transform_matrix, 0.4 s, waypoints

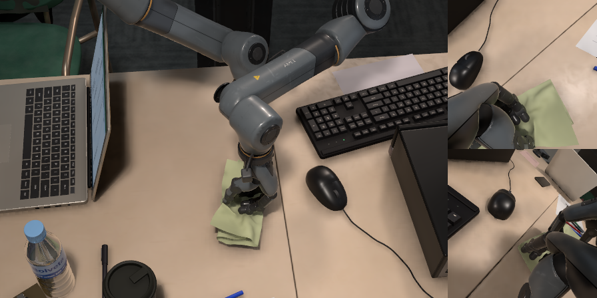R 460 30 21, -8 -8 -99, 97 21 -10, 96, tips 17 -13 122, 29 106 123, 6 106 124, -18 107 121. L 621 -16 47, 4 -61 -79, -3 -79 61, 25, tips 17 -29 123, 25 -66 124, 6 -74 127, -14 -65 121. Camera 1333 -57 1202, -59 1 -81, 2 100 0
right matrix: -0.219 0.972 -0.083 0.460 0.974 0.213 -0.080 0.030 -0.060 -0.098 -0.993 0.021; gripper: 0.096; thumb: 0.017 -0.013 0.122; index: 0.029 0.106 0.123; middle: 0.006 0.106 0.124; ring: -0.018 0.107 0.121
left matrix: 0.999 -0.030 0.043 0.621 0.003 -0.795 -0.607 -0.016 0.053 0.606 -0.794 0.047; gripper: 0.025; thumb: 0.017 -0.029 0.123; index: 0.025 -0.066 0.124; middle: 0.006 -0.074 0.127; ring: -0.014 -0.065 0.121

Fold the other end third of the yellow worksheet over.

right matrix: -0.222 0.969 -0.109 0.459 0.973 0.214 -0.084 0.029 -0.058 -0.125 -0.990 0.015; index: 0.029 0.105 0.124; middle: 0.006 0.108 0.124
left matrix: 0.999 -0.028 0.043 0.642 0.004 -0.793 -0.609 -0.030 0.051 0.608 -0.792 0.073; gripper: 0.020; thumb: 0.017 -0.028 0.123; index: 0.025 -0.065 0.124; middle: 0.006 -0.066 0.125
